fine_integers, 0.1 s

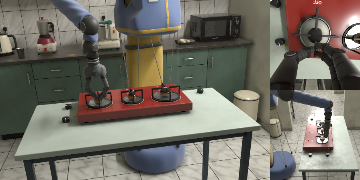R 655 -629 123, -6 6 -100, 23 97 5, 0, tips 0 -11 176, 15 11 178, -15 11 178. Base. Camera 1953 -950 632, -87 35 -34, 39 92 -5
65455,-62928,12317,-3532,-30524,-821,0,0,-1115,17627,1517,1052,17792,-1517,1083,17770,0,0,0

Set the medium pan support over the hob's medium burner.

65510,-62973,12265,-3530,-30490,-826,0,0,-1215,17627,1517,952,17792,-1517,983,17769,0,-1,1
